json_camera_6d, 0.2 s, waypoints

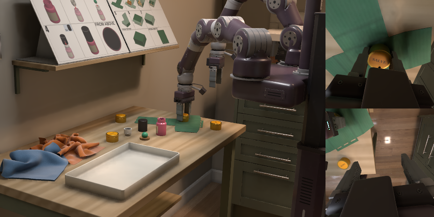R 246 -119 2088, -4 97 24, 38 -21 90, 94. L 94 38 2038, -3 97 25, 61 -17 77, 48. Base. Camera 560, 3 -97 -25
{"right": {"position": [0.246, -0.119, 2.088], "rotation": [-0.926, -0.125, 0.356, 0.375, -0.213, 0.902], "gripper": 0.094}, "left": {"position": [0.094, 0.038, 2.038], "rotation": [-0.791, -0.177, 0.585, 0.610, -0.174, 0.773], "gripper": 0.048}, "base": [0.000, 0.000, 0.000]}

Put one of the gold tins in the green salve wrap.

{"right": {"position": [0.246, -0.119, 2.088], "rotation": [-0.926, -0.125, 0.356, 0.375, -0.213, 0.902], "gripper": 0.094}, "left": {"position": [0.094, 0.038, 2.037], "rotation": [-0.791, -0.177, 0.585, 0.610, -0.174, 0.773], "gripper": 0.030}, "base": [0.000, 0.000, 0.000]}
